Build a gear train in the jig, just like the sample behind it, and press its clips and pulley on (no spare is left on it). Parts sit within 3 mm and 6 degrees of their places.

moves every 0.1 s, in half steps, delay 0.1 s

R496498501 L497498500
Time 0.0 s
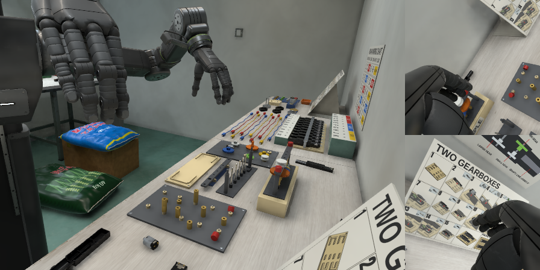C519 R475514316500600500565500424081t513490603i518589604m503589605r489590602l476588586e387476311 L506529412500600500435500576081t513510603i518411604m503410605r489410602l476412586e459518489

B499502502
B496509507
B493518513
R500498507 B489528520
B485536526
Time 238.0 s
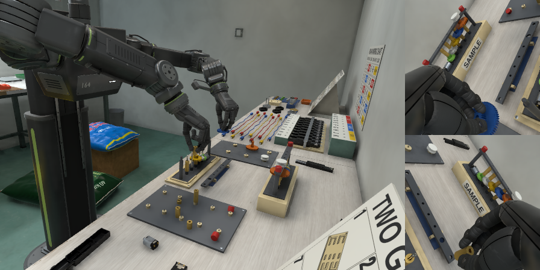C519 R500564414499600497600501500004t512530604i521547605m505547606r492535550l482534545e421493372 L522564465500600501443500582005t512470605i521453605m505452606r491465550l482466545e496518559

R488506568500492500500 L472494476500506500500
R490510557500494500500 L475494479
R492516546 L479496481500504500500
R493518535 L482496486
R495518524 L487498489500502500500
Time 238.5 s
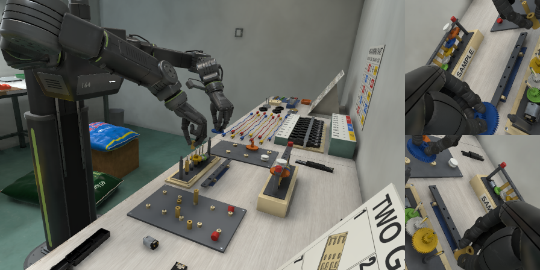C519 R498566427498600496600502505004t513530604i521547605m505546606r492535550l482534545e427493376 L518563461500600501446500584005t512470605i521453605m505452606r491465550l482466545e497518555

R496514515 L490498493
L492498496500502500500
hold
hold
hold
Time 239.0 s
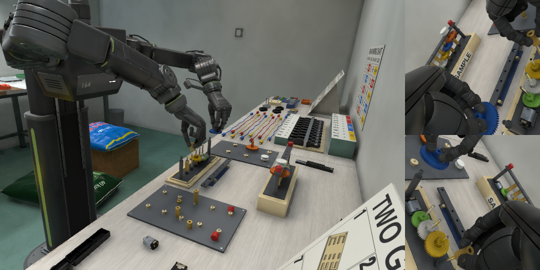C519 R498568430498600497600502505004t513530604i521547605m505546606r492535550l482534545e429495377 L516563459500600501447499585005t512470605i521453605m505452606r491465550l482466545e498519554

hold
R496498498497500492500
R496498498495500486500
R496500498
R496502501
hold
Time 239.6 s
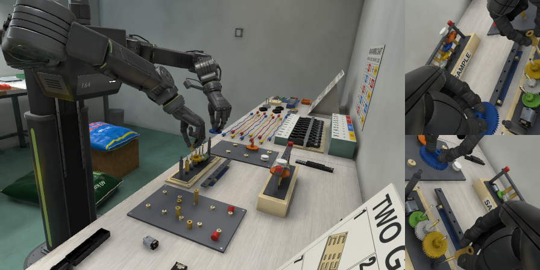C519 R498568430503600495600497505004t513530604i521547605m505546606r492535550l482534545e429496376 L516563459500600501447499585005t512470605i521453605m505452606r491465550l482466545e498519554

R498504501
R498506501
R498506501
R498508501
R497510500
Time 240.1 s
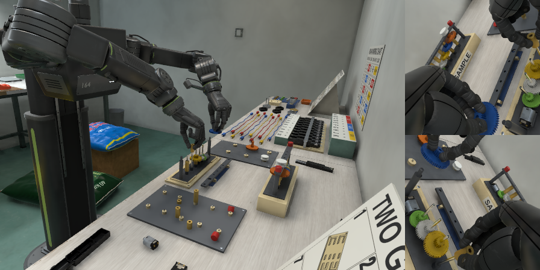C519 R498569430504600494600496505004t513530604i521547605m505546606r492535550l482534545e429497376 L516563459500600501447499585005t512470605i521453605m505452606r491465550l482466545e498519554

R497512500
R497512500
R497514500
R497514500
R497514500
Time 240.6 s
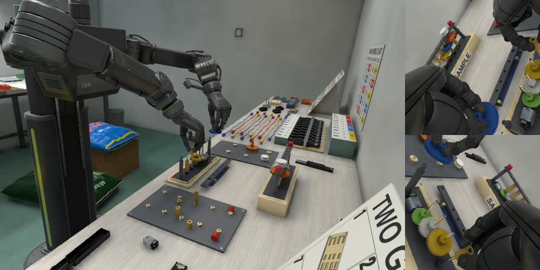C519 R498572430504600494600496505004t513530604i521547605m505546606r492535550l482534545e429499376 L516563459500600501447499585005t512470605i521453605m505452606r491465550l482466545e498519554

R497514500
R497514500
R498514501
R498512501
R498512501
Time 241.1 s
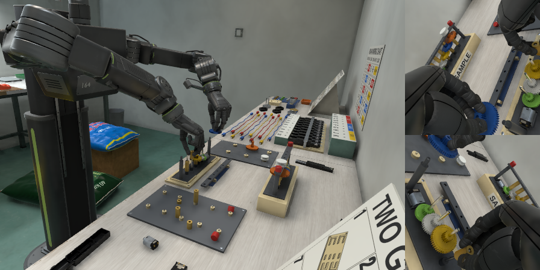C519 R498575430504600494600496505004t513530604i521547605m505546606r492535550l482534545e430501376 L516563459500600501447499585005t512470605i521453605m505452606r491465550l482466545e498519554

R498512501
R497512500 Li499503500m500504498
R497510500
hold
hold
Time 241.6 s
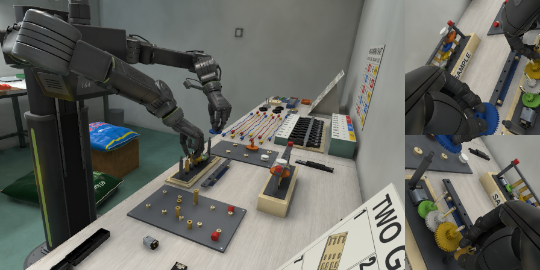C519 R498577430504600494600496505004t513530604i521547605m505546606r492535550l482534545e430502376 L516563459500600501447499585005t512469605i521452606m505452606r491465550l482466545e498519554

Rt501506498i499496499
R498498501
Re501494502
hold
hold
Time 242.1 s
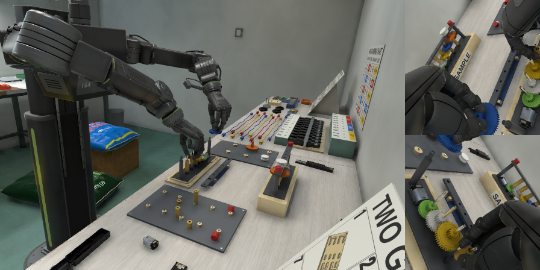C519 R498578430504600494600496505004t513530604i521547606m505546606r492535550l482534545e430503376 L516563459500600501447499585005t512469605i520452607m505452606r491465550l482466545e498519554

hold
hold
Rt501505499i499497499m500497499
Rt500502500i500499500m500499500
Rt500499500i500501500m500501500
Rt500499500i500501500m500501500
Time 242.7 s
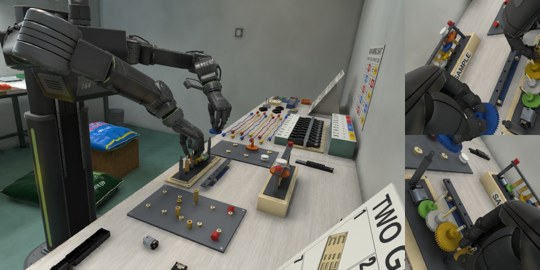C519 R498577430504600494600496505005t513529605i521547606m506546606r492535550l482534545e430502377 L516563459500600501447499585005t512469605i520452607m505452606r491465550l482466545e498519554

Rt500498500i500502500m500502500 Lt501493498i499504498
Rt500498500i500503500m500503500
Rt500495499i500507499m500507499r500500501l500500501
Ri499505499r500500502l500500502
Rt500498500l500500503
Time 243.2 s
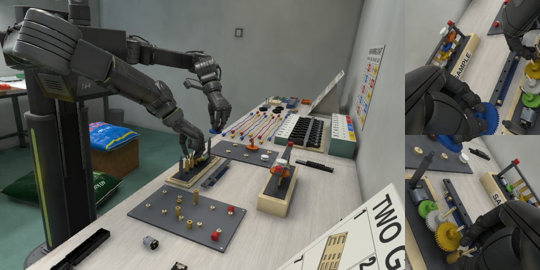C519 R498577430504600494600496505012t513526604i521551606m506551606r492535550l482534545e430502377 L516563459500600501447499585005t513470605i520452606m505452605r491465550l482466545e498519554

Rm500501500r500500502
hold
Rr500500502l500500501
Rr500499503l501499502
hold
hold
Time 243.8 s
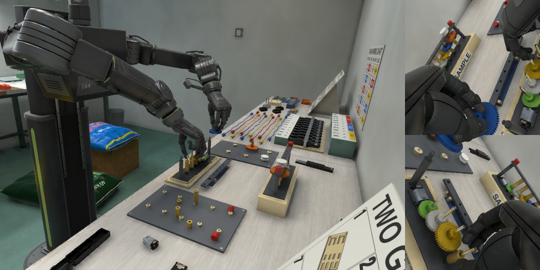C519 R498577430504600494600496505018t513524604i520554605m506554605r492534554l482533549e430502377 L516563459500600501447499585005t513470605i520452606m505452605r491465550l482466545e498519554

R497496500
R497492500
R497482500
R497472500
R497460500
R496452495
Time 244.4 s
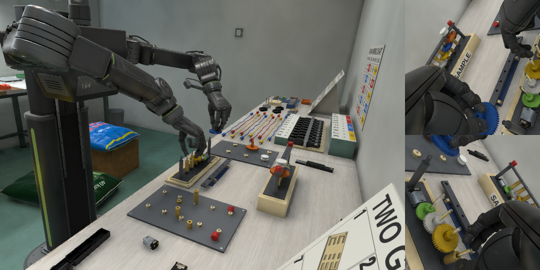C519 R497575430504600494600496505018t513524604i520554605m506554605r492534555l482533550e430501376 L516563459500600501447499585005t513470605i520452606m505452605r491465550l482466545e498519554

R493454483500498500500 L496500498
R487460469 L492500493
R481472454503496500500 L489502485499498498500
R477480445504496502500 L483502477
R473484440504494502500e446484467 L478502467499496498500e508500467
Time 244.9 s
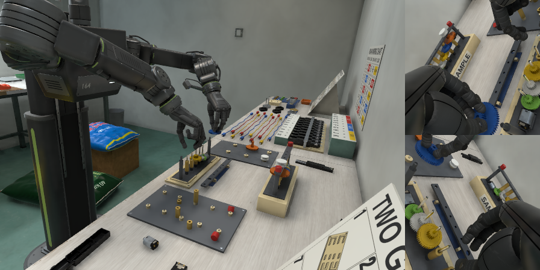C519 R496567425504600495600496506018t513524604i520554605m506554605r492534555l482533550e425496374 L515563458501600501447500585005t513470605i520452606m505452605r491465550l482466545e498519553

R472486439502494503500 L472502459500496500500
R471486437502494503500 L469502451500496500500
R473488436502494503500 L466502450500496500500
R474488437504496502500 L465502449500496500500
R477488438504496502500 L465502449500494500500
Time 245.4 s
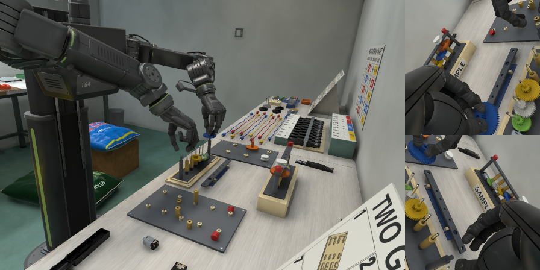C519 R491565413502600497599498510018t513524604i520554605m506554605r492534555l482533550e414493367 L510564450501600501445500583005t513470605i520452606m505452605r491465550l482466545e500520546

R476488441504496502500 L465504449
R479488444502496503500e449510481 L465504449499494498500
R479488451501496502500 L465504449e503506440
R482490459501496502500 L463504450499494498500
R487492469 L463506450
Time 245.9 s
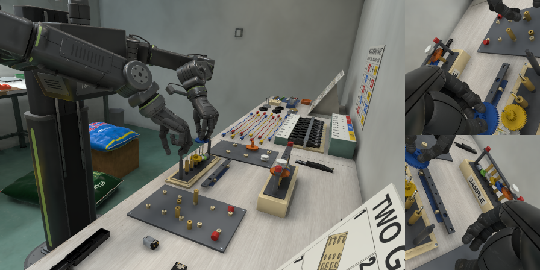C519 R487563402501600500599499513018t513524604i520554605m506554605r492534555l482533550e404493363 L504565439501600501442500581005t513470605i520452606m505452605r491465550l482466545e501522535

R490496480501498502500 L467508455
R495498489 L473514463498498501500
L479518471
R497498500 L486518481
L489514488
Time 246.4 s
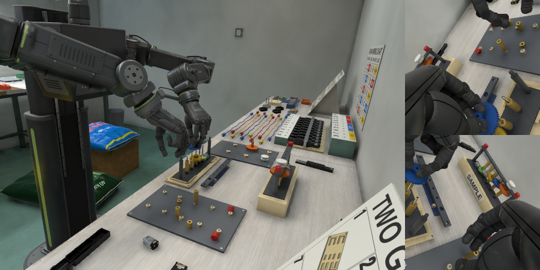C519 R486562398500600500599500514018t513524604i520554605m506554605r492534555l482533550e400494362 L499568431500600500440500580005t513470605i520452606m505452605r491465550l482466545e501524525

L494508495t500493498
hold
hold
hold
hold
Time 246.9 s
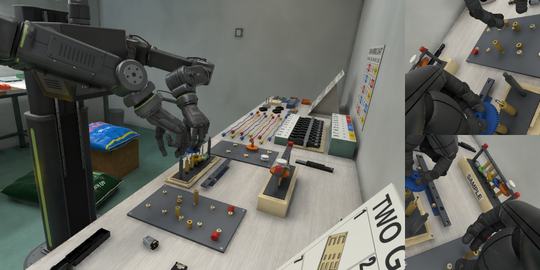C519 R486562398500600500599500514018t513524604i520554605m506554605r492534555l482533550e400494362 L498569430500600500440500580005t512470605i520452606m505452605r491465550l482466545e500525523

hold
hold
L500498503
R500498503
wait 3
L498500504
hold
L498502504
L500504503
hold
L500506503
L498506501
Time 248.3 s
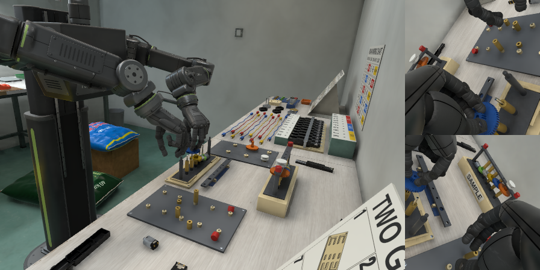C519 R486562398500600500599500514018t513524604i520554605m506554605r492534555l482533550e400494362 L498570430500600500440500580005t512470605i520452606m505452605r491465550l482466545e500525524

L498508501
L498510501
L498512501
L498512501
L498512501
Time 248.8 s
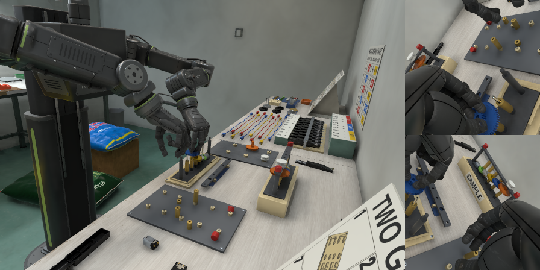C519 R486562398500600500599500514018t513524604i520554605m506554605r492534555l482533550e400494362 L498572430500600500440500580005t512470605i520453606m505452605r491465550l482466545e500526524

L500512503
L500512503
L500514503
L498516501
L498516501
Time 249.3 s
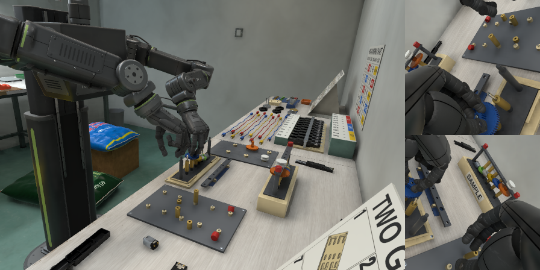C519 R486562398500600500599500514018t513524604i520554605m506554605r492534555l482533550e400494362 L498574430500600500440500580005t512470605i520453606m505452605r491465550l482466545e500528524

L498512501
hold
hold
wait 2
L498500501
Lt500494498i499502499m500503498
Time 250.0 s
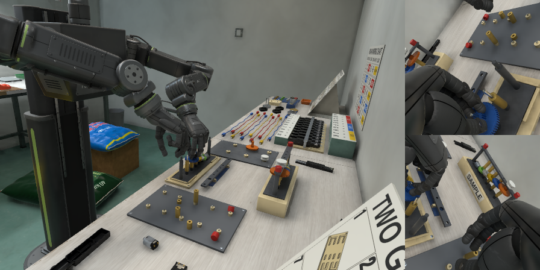C519 R486562398500600500599500514018t513524604i520554605m506554605r492534555l482533550e400494362 L498576430500600500440500580005t512470605i520453606m505452605r491465550l482466545e499529524

Lt500498500i500501500m500501500
Lt500501500i500499500m500499500
L500500503t500501500i500499500m500499500
Lt500502500i500498500m500498500
Lt500502500i500497500m500497500
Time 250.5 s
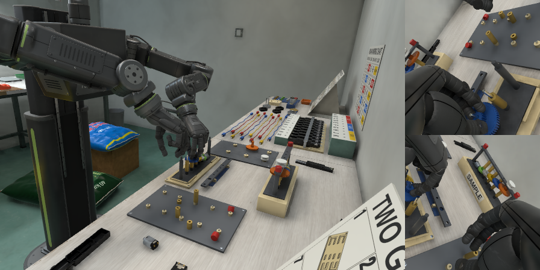C519 R486562398500600500599500514018t513524604i520554605m506554605r492534555l482533550e400494362 L498577430500600500440500580008t512471605i520451606m505451605r491465550l482466545e499529524

Lt500506500i500493500m500494500r500500501l500500501
Lt501506499i500493499r500501502
Lt501506499i499494499m500497500r500502503l500500502
Lt501503499i499498500l500500502
Lt500499500i500501500r500501502
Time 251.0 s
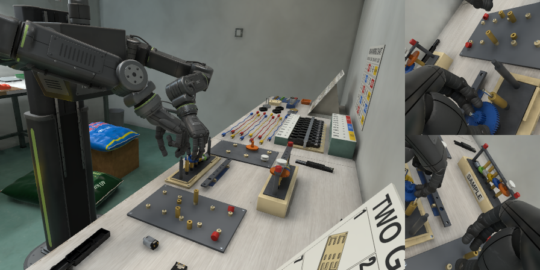C519 R486562398500600500599500514018t513524604i520554605m506554605r492534555l482533550e400494362 L498577430500600500440500580021t513478604i520444605m505445605r491467552l482466547e499529524

Lr500500502l500500501
Ll500500501
hold
Lr500499501l501500501
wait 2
L498494501l500501501
L498490501
R503500500500502500500 L498480501
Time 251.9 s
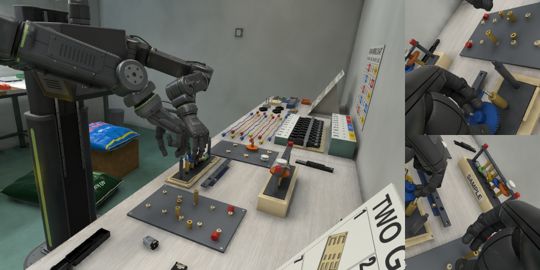C519 R486562398500600500599500514018t513524604i520554605m506554605r492534555l482533550e400494362 L498577430500600500440500580019t513476604i520445605m505445605r491466555l482467550e499529524

R504500499 L498472501e505480496
R508502497500504500500 L498458501
R510502493500506500500 L501450504
R513504491499508498500 L509446513500498500500
R516504488499508498500 L522450526
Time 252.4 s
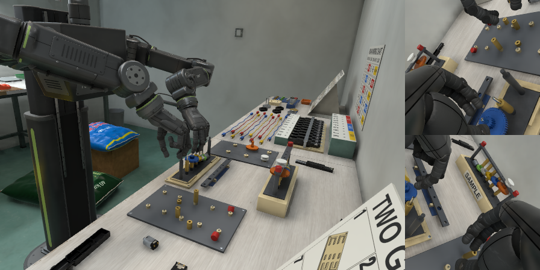C519 R487563397500600500599500512018t513524604i520554605m506554605r492534555l482533550e401494362 L498570430500600500440500580019t513476604i520445605m505445605r491466555l482467550e500526524

R517504490500508500500 L538464542
R520504490500508500500 L551478559502496499500
R522506489498510501500 L560486568
R522508489498510501500 L565490571500496500500
R521506487499510498500 L568490572500496500500e498484571
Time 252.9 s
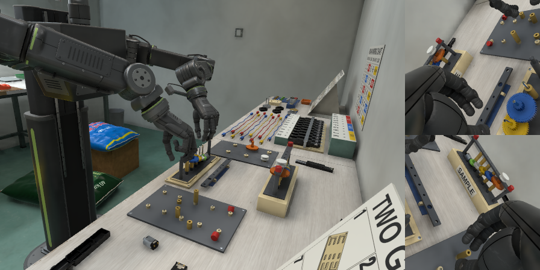C519 R491564395500600500600500506018t513524604i520554605m506554605r492534555l482533550e403494363 L506564439501600500439500579019t513476604i520445605m505445605r491466555l482467550e501522532

R521506487499510498500 L569492573500496500500
R519506486499510498500 L572494574500496500500
R518506487500510500500 L572496574500496500500
R519506489500510500500 L573498573500494500500
R519506489500510500500 L575500572
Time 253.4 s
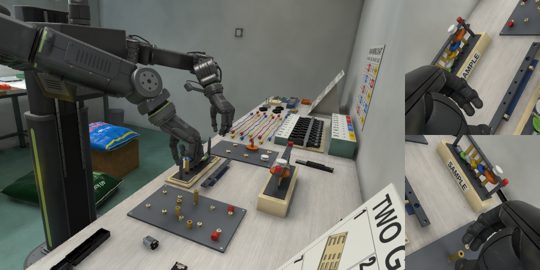C519 R495566392500600500600500499018t513524604i520554605m506554605r492534555l482533550e407495364 L520563453500600500437500577019t513476604i520445605m505445605r491466555l482467550e500520546

R521506487500510500500 L574506570500494500500
R518508487500510500500 L574510567502494499500
R517510490499508498500 L574514567502492499500e489494535
R514512492499506498500 L574516567502492499500
R512514493499504498500 L574514567500492500500
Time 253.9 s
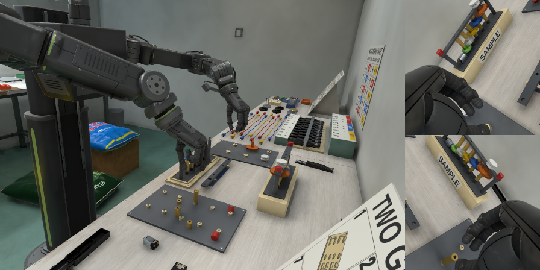C519 R499567390500600500600500493018t513524604i520554605m506554605r492534555l482533550e410496365 L534565466500600501434500575019t513476604i520445605m505445605r491466555l482467550e497519555

R510516493 L573514565500492500500
R508520494500502500500 L572514561499492498500
R506520495 L567516557
R506520495 L556522549499494498500
R505516496 L541528539
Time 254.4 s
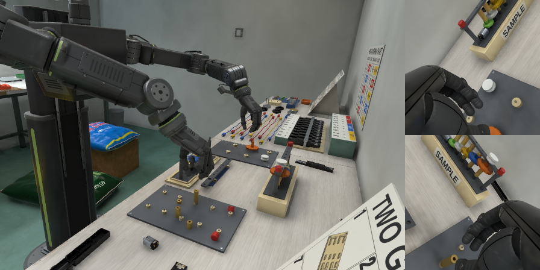C519 R501571389500600500600500491018t513524604i520554605m506554605r492534555l482533550e412498366 L548568478500600500430500572019t513476604i520445605m505445605r491466555l482467550e495519560

R502514496 L529532529
R500512497 L519532519
R499508498 L511526512
R499506498 L505520506502500499500
hold
